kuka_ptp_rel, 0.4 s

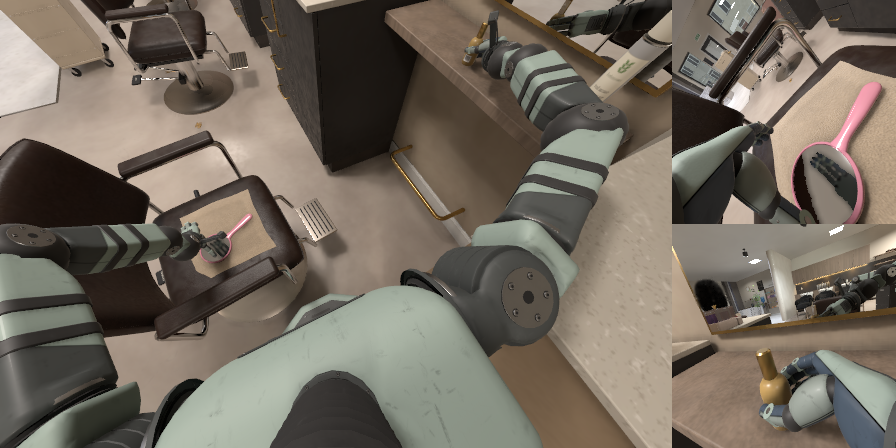R joints 110 70 56 52 18 13 2, 612 -715 425, 89 0 -45, 2 -100 3, 30, tips 14 17 105, 18 60 105, 4 60 106, -10 57 102. L joints 97 20 21 88 19 30 -6, 550 255 77, 1 0 -100, -96 -26 -1, 81, tips 13 31 89, 18 -110 89, 3 -111 91, -10 -111 87. Torso joints 540. Camera 109 -28 793, 39 -18 -90, -43 -90 0

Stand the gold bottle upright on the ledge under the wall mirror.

R: PTP_REL {A1 0.19, A2 0.16, A3 0.00, A4 0.28, A5 0.07, A6 0.16, A7 -0.11}
R: GRIP(80.6)
R: SET_thumb({thumb_x -1.7, thumb_y -51.7, thumb_z -14.3})
R: SET_index({index_x 0.3, index_y 41.3, index_z -13.0})
R: SET_middle({middle_x -0.1, middle_y 45.3, middle_z -11.4})
R: SET_ring({ring_x -0.8, ring_y 50.2, ring_z -12.3})
L: PTP_REL {A1 0.04, A2 0.05, A3 -0.03, A4 0.09, A5 -0.06, A6 0.07, A7 -0.02}
